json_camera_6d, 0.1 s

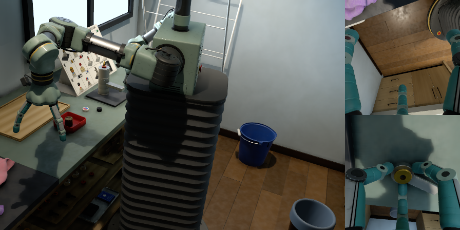R -230 -161 2176, -12 86 50, 66 -30 68, 36, tips 0 -25 146, 22 13 146, -23 14 146. L -384 32 1160, -11 86 50, 15 -48 86, 142, tips 0 82 147, 71 -41 147, -71 -41 147. Base. Camera 1786, 11 -86 -50
{"right": {"position": [-0.230, -0.161, 2.176], "rotation": [-0.740, -0.408, 0.535, 0.663, -0.304, 0.684], "gripper": 0.036, "thumb": [0.000, -0.025, 0.146], "index": [0.022, 0.013, 0.146], "middle": [-0.023, 0.014, 0.146]}, "left": {"position": [-0.384, 0.032, 1.160], "rotation": [-0.983, -0.169, 0.075, 0.149, -0.481, 0.864], "gripper": 0.142, "thumb": [0.000, 0.082, 0.147], "index": [0.071, -0.041, 0.147], "middle": [-0.071, -0.041, 0.147]}, "base": [0.000, 0.000, 0.000]}

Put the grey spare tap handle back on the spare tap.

{"right": {"position": [-0.229, -0.167, 2.171], "rotation": [-0.739, -0.408, 0.536, 0.663, -0.304, 0.684], "gripper": 0.020, "thumb": [0.000, -0.015, 0.142], "index": [0.008, 0.004, 0.140], "middle": [-0.008, 0.005, 0.140]}, "left": {"position": [-0.384, 0.032, 1.160], "rotation": [-0.983, -0.168, 0.076, 0.149, -0.481, 0.864], "gripper": 0.142, "thumb": [0.000, 0.082, 0.147], "index": [0.071, -0.041, 0.147], "middle": [-0.071, -0.041, 0.147]}, "base": [0.000, 0.000, 0.000]}
